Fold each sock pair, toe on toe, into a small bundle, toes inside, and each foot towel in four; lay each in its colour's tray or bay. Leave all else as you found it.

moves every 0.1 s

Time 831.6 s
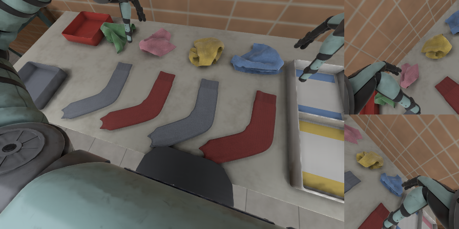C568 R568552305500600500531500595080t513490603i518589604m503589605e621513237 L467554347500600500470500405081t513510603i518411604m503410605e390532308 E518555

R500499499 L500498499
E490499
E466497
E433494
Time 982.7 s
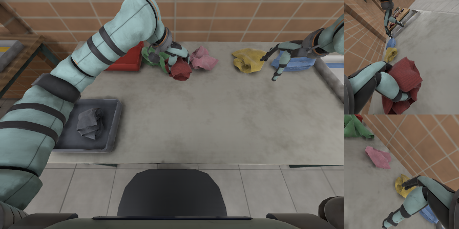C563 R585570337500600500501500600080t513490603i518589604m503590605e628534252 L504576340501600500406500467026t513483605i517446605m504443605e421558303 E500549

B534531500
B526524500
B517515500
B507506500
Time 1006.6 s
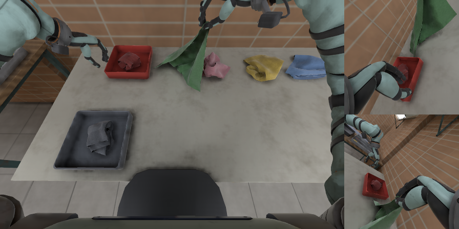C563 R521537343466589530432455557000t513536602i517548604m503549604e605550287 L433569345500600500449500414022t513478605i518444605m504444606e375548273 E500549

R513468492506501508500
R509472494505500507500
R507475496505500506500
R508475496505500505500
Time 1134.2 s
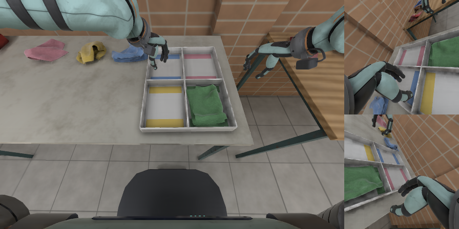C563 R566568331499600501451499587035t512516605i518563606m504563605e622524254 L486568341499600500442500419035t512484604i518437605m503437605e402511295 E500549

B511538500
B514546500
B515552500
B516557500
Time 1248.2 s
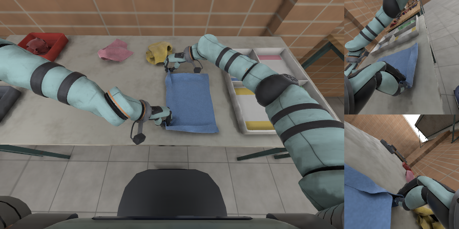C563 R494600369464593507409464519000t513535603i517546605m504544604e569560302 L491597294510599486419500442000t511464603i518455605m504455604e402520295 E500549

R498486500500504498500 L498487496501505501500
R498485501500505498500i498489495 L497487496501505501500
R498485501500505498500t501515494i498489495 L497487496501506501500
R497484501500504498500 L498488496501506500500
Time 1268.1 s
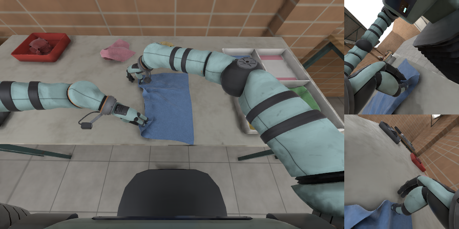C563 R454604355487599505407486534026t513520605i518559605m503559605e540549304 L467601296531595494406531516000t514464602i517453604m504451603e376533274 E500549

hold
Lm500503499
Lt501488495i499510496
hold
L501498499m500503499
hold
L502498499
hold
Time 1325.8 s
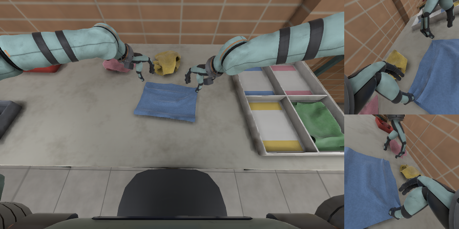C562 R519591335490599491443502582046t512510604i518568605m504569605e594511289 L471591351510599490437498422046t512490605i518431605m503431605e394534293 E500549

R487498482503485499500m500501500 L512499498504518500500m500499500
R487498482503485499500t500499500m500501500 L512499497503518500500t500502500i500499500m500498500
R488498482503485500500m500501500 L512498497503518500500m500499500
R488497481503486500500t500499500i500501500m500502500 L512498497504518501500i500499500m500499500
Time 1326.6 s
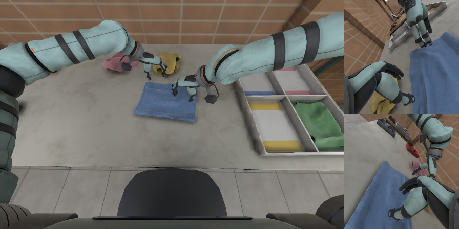C562 R508590321495600498412497548051t512507604i518571605m503571605e591510291 L481591350505600496405503468050t512492605i518429605m503429605e402543298 E500549

R487497482503486499500m500501500 L513499497504518500500i500499500
R487499483503486499500 L513500496504517500500
R484506488502488500500 L513505497502514501500
R482514493500491500500 L514511499501511501500
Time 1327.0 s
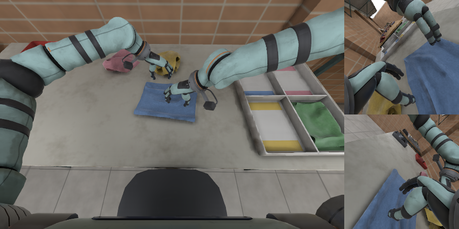C562 R502590315496600502405496531052t512507604i518571605m503572605e587510293 L486591349504600500400504492053t512493605i518428605m503428605e408547301 E500549

R482517494500492500500 L515514500500509500500
R482517494500492500500 L515514499500508500500
R482515494500492501500 L515514499501509500500
R483513494500492501500 L514512499501508500500
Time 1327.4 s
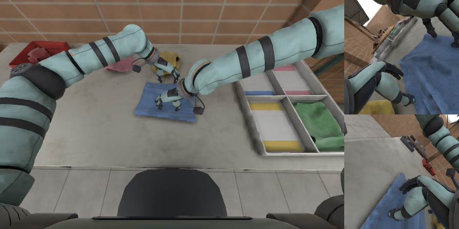C563 R493598312496600500402496517052t512507604i518571605m503572605e579516299 L494599349504600499400504508053t512494605i518428605m503428605e417552303 E500549

R489508496 L508507499500505500500
L502501499
hold
hold
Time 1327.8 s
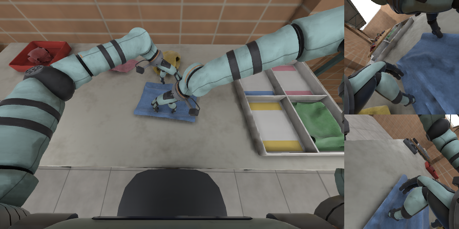C563 R490601312496600500401496513052t512507604i518571605m503572605e576518300 L496601349504600499401504513053t512494605i518428605m503428605e420554304 E500549

hold
hold
R499501498 L500502499
R499504498 L500505499
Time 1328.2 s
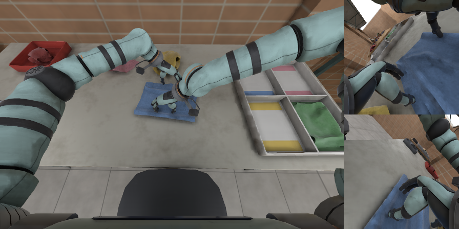C562 R490601312496600501401496513052t512507604i518571605m503572605e576518300 L496602349504600499401504513053t512494605i518428605m503428605e420554304 E500549

R499506498 L499505498
R500506498 L500504498
R500505498 L500505499
R499505497 L500505499
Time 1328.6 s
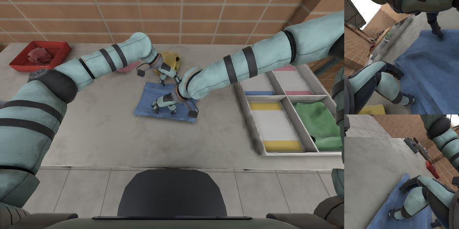C562 R490604312496600500401496513052t512507604i518571605m503572605e575521301 L496605349504600499401504513053t512494605i518428605m503428605e421556304 E500549

R499506497 L500505498
R500506498 L500505498e503501500
hold
Rt501500500 Lt502499500
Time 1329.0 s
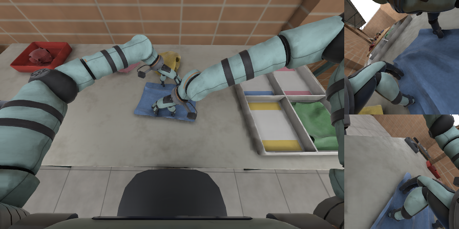C562 R490606312496600501401496513052t511507604i518571605m503572605e575523303 L496606350503600500401503513053t511494604i518428605m503428605e421556305 E500549

L500504500
hold
Rt502500500 L499504499
Lt503498500
Rt502501500i499499500 Lt502497500i500502500m500501500
Rt502502501m500499500 Lt502494500i500503500m500502500
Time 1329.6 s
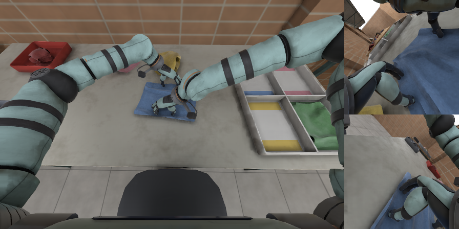C562 R490606312497600501401497513052t512507604i518571605m503572605e575522303 L496606350503600500401503513052t512494604i518429605m503429605e421556305 E500549

Ri500499500 Lt502490500i500506500m500504500
Rt502503501 Lt502488500i500507500m500504500
Rt501504500i500498500m500497500 Lt502487500i500506500m500505500
Rt501508500i500495500m500498500 Li500504500
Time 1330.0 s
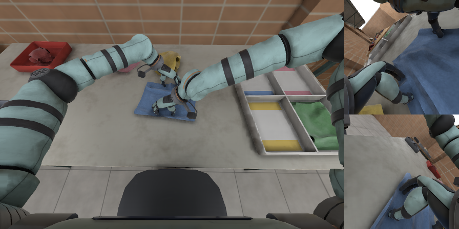C562 R490606312497600501401497513051t512507604i518570605m503570605e575522303 L496606350503600500401503513041t512488604i518436605m503432605e421556305 E500549

Rt502516499i500490500m500496500 Lt501493500m500504500
Rt502522497i500487499m500494499 Li500502500
Ri500489499m500493499 Lt501498500i500501500
Rt501511498i500493499m500493499 Lt501499500i500499500
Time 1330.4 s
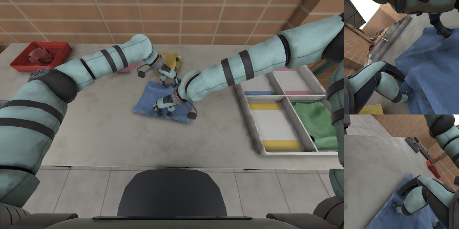C562 R490606312496600501401496513022t513526602i518557604m504563604e575523303 L496606350503600500401503513034t512484604i517438605m503436605e421556305 E500549

Rt500502500m500495500 Lt500502500i500497500m500498500
Rt500498501i500499500 Lt500504501i500495500m500497500
Rt500497501 Lt500504501
Rt500496502 Lt500505501m500498500
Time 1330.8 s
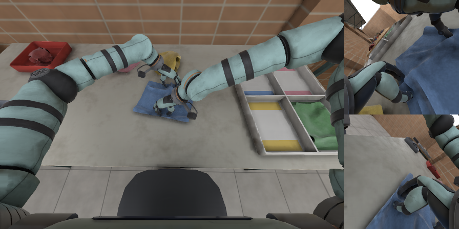C562 R490606312496600501401496513019t513526603i518556604m504560604e575523303 L496606350503600500401503513039t512485604i518434605m503433605e421556305 E500549

Ri500500501 Lt501503501i500501500m500501500
Rt500494502i500502501m500500501
Rt499490502i500506501m500503501
Rt499488501i500508500m500505500
Rt499488501i500508500m500505500 Lt501504501
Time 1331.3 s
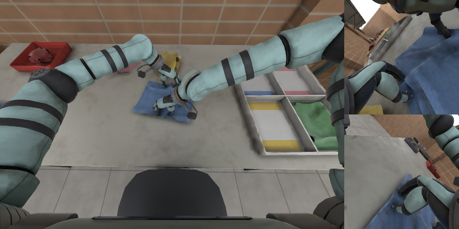C562 R490606312496600501401496513026t513523604i518561605m504562605e575523303 L496606350503600500401503513038t512485604i517435605m503435605e421556305 E500549

Rt500488501
Rt500489501i500502500
Rt500490500 Lt501504500
Rt500493500i500498500m500498500 Lt501501500i500502500m500502500
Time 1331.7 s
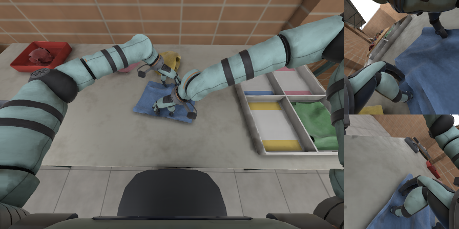C562 R490606312496600501401496513038t512514604i518565605m504565605e575523303 L496606350503600500401503513038t512485605i517435605m503435605e421556305 E500549

Rt500498500i500499500m500499500 Lt501496500i500503500
Rt501507500i500497500m500499500 Lt501491499i500505499m500503499
Rt501513499i500494499m500498499 Lt501488498i500507499m500503499
Rt502518497i500491498m500496499 Lt501488498i500507499m500504499
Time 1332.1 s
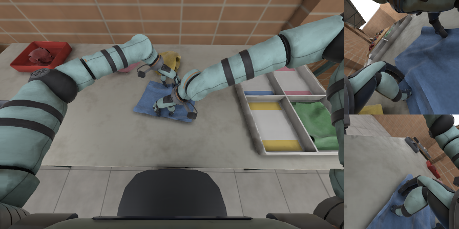C562 R490606312496600501401496513029t513520604i518560605m504563605e575523303 L496606350503600500401503513026t513478603i517441605m503438604e421556305 E500549

Rt502521495i499488498m500493499 Lt501490498i500506499m500504500
Rt501513497i500492499 Lt501496500i500503500
Rt500504500i500496500 Lt500501501i500500501
Rt499497502i500500501m500498500
Rt499495503i500501501 Lt500504502m500501501
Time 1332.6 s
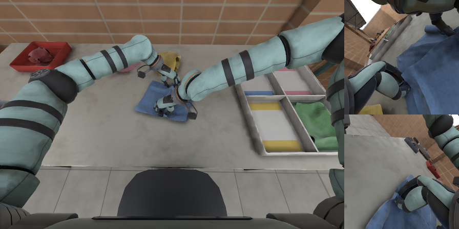C562 R490606312496600501401496513010t513532602i517553604m504557604e575523302 L496607350504600499401504513016t513472603i517445605m503442604e421556304 E500549

Rt499495502
Rt500494502i500503501m500500501 Lt500505501i500498500
Rt500491502i500505501m500502501 Lt500507501i500496500m500499500
Rt500489502i500506501m500503501 Lt500509501m500498500
Rt500489501i500506500 Lt500509502i500497501
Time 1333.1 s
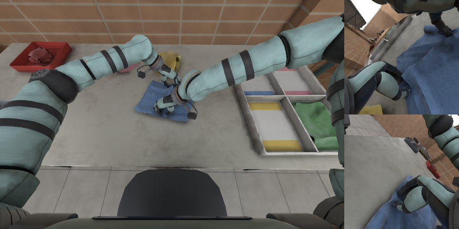C562 R490606312496600501401496513019t513526604i517557605m503559605e575523302 L496607350504600499401504513020t513474603i517442605m503442605e421556304 E500549

Rt500489501 Lt500510502i500498501m500498501
Rt500490501 Lt500510502i500498501m500498501
Rt500491501 Lt500511502
Rt500496501i500499500m500499500 Lt500506501i500501499
Rt500502500 Lt500505501i500502499m500502500
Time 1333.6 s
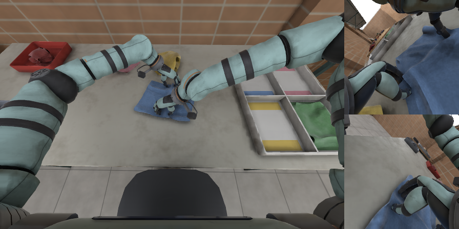C562 R490606312496600501401496513027t513520604i517560605m503560605e575523303 L496606350504600499401504513025t513478604i517440606m503440605e421556305 E500549

Rt501509499i500495500m500497499 Lt500503501m500501500
Rt501515496i500492498m500495498 Lt500498500i500504499m500502499
Rt501515496i500491498m500495498 Lt501493499i500506499m500503499
Rt501508498i500495499m500496499 Lt501491498i500507499
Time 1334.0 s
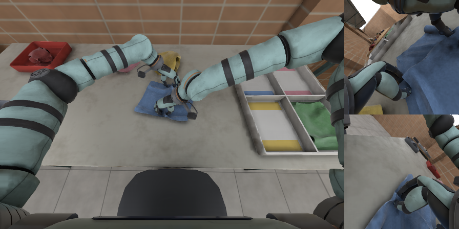C562 R490606312496600501401496513010t514532601i517553604m504555604e575523302 L496606350503600499401503513020t513476603i517445604m503442605e421556305 E500549

Rt500500501i500500501m500499501
Rt500496502 Lt500498500i500502500m500501500
Rt499496502i500502501 Lt500502501i500499500
Rm500499500 Lt499504502i500498501
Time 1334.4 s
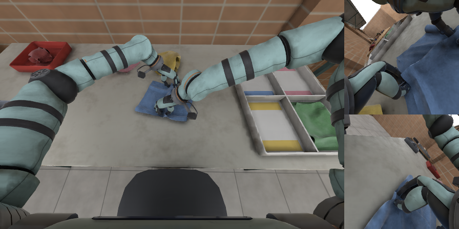C562 R490606312496600501401496513010t513531603i517553604m503554605e575523302 L496607350504600499401504513011t514470602i517449604m503445604e421556304 E500549

Rt499497501
Rt500497501 Lt499505502
Rt500496501i500502500 Lm500500501
L500502499500500499500
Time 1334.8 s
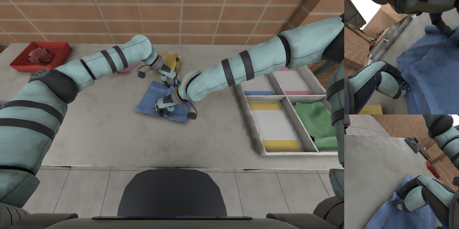C562 R490606312496600501401496513011t513530603i517554605m503554605e575523302 L496607350504600499401504513012t513470603i517448605m503444604e421556304 E500549

R500499499501500504500t500495501 L500501499500500495500i500498501
R500498500501500509500t499494502i500500501m500500501 L501500498499500491500m500501501
R500497500501500511500 L502498498498500489500t499505501m500501500
R499496499501500511500t499497501i500502501m500501501 L502498498498500489500t500508501i500497500m500498500
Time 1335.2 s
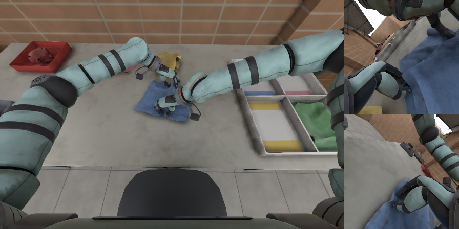C562 R489605312483599502402483513016t513525605i517555605m503554605e581528301 L497606349517598497402517512016t512475604i517446606m503445605e419560303 E500549

R498498499501500507500t500498500i500502500m500502500 L502498497t500509501i500496500m500497500
R497499499t500498500 L503498497500500498500i500497500
R496498498t500493500i500505500m500507500 L503499498t501511501i500495500m500495500
R495498498t500497500i500501500m500502500 L503499499t501507501i500498500m500498500
